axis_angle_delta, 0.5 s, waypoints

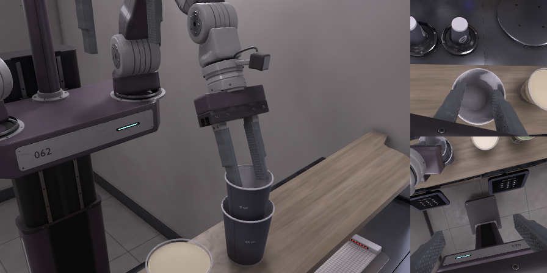R 345 -13 373, 0 0 -100, 0 -100 0, 110. L 546 77 168, 46 -11 -88, -22 -97 1, 43. Camera 891 -345 487, -66 62 -42, 68 73 0

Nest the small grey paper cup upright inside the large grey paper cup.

right position: 0.0 0.0 0.0
left position: 0.0 0.0 -6.2; rotation: -0.17 -0.98 -0.14 0.1; gripper: 4.5
